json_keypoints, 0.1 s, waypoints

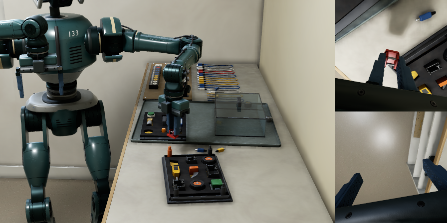R 465 -64 269, 0 0 -100, 0 100 0, 110. L 459 368 91, 0 0 -100, 88 48 0, 21. Base. Camera 1950 -13 772, -90 22 -37, 23 97 0
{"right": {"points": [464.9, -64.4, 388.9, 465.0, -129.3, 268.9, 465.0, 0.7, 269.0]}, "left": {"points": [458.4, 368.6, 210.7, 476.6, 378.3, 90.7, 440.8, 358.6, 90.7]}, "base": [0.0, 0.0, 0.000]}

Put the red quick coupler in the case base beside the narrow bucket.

{"right": {"points": [465.2, -64.3, 388.8, 465.2, -129.2, 268.7, 465.2, 0.8, 268.9]}, "left": {"points": [515.4, 356.7, 215.7, 526.3, 357.1, 95.8, 505.9, 354.8, 95.7]}, "base": [-0.4, 0.1, 0.000]}
